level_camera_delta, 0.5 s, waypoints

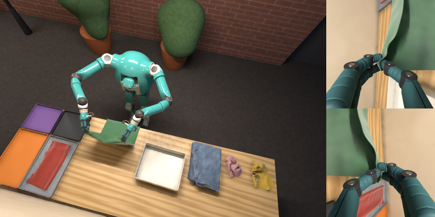R -532 1354 528, 16 53 -83, -13 -83 -55, 0, tips 0 -5 146, 12 2 145, -12 7 148. L -235 1356 464, -51 53 -68, 13 83 55, 0, tips 0 4 146, 12 -4 147, -12 -5 147. Base. Camera 2483, 5 87 48, 100 -5 0

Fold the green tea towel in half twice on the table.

R493550459496500501501t500528482i500482489m500476487 L489553458496500501500t500472482i500521489m500523488 B499500500
